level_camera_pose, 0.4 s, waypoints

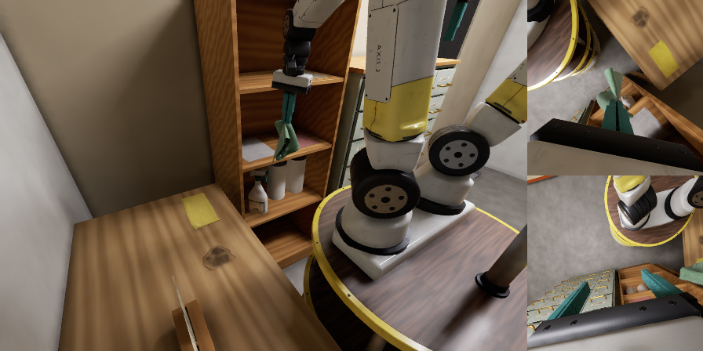R 533 14 829, 0 100 0, -86 0 -51, 110. L 80 252 758, -6 100 8, -90 -9 42, 2. Camera 1363, 1 53 85, 100 -1 0
R633503457500600500414500449110 L520563440494600508410491542002

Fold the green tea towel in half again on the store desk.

L517582431497600503401496513003
